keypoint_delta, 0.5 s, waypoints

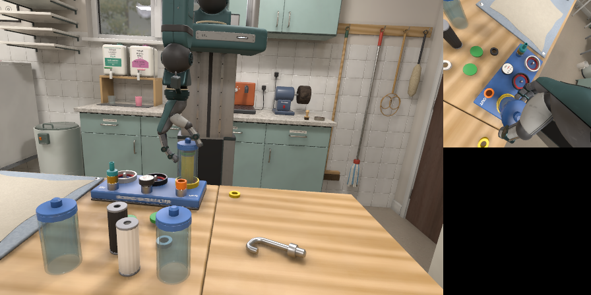R -85 197 683, 59 80 -13, -78 60 18, 66, tips 17 6 124, 21 88 125, 4 88 125. Base. Camera 325, 1 26 96, 100 -5 0

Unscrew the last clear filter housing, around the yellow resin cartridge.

R530500427412508708479490584t498513500i500490500m500496500 B500500500
